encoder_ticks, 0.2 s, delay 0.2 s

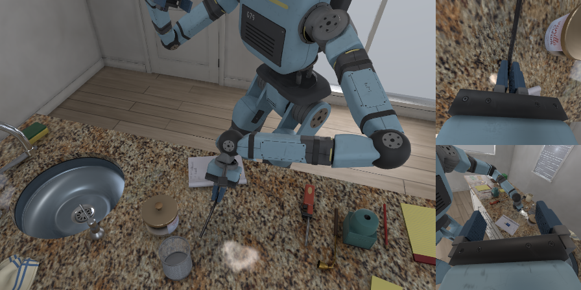R joints 47 24 -25 122 -73 64 -45, 447 -61 483, -15 99 -7, 91 17 38, 94. L joints 46 66 -64 112 -139 77 91, 558 449 92, 39 26 -88, 67 -74 8, 7. Torso joints 426. Camera 820 933 834, -34 -64 -69, -88 47 0
2586,2319,1761,3438,1218,2774,1532,94,2566,2799,1321,3320,461,2923,3088,7,426

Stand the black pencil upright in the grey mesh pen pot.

2586,2319,1761,3438,1218,2774,1532,94,2577,2820,1413,3286,578,2864,3200,0,426
